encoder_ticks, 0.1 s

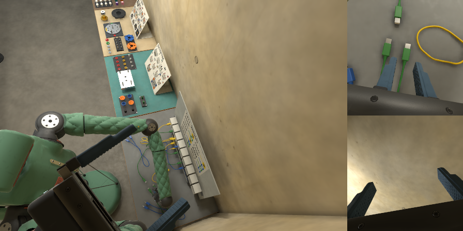R joints 113 1 0 83 42 -102 31, 635 -125 2211, 77 64 0, 59 -72 -36, 110. L joints 74 12 -111 84 87 -93 -158, 660 -26 911, -30 40 -86, 80 59 0, 31. Torso joints 930. Base. Camera 636 -172 2463, 9 45 -89, 100 -1 10
3334,2061,2049,2991,2522,889,2401,110,2888,2185,789,3000,3038,992,250,31,930,0,0,2048

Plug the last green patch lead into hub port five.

3334,2061,2049,2992,2523,888,2401,110,2880,2188,775,2997,3031,1011,251,24,931,0,0,2048
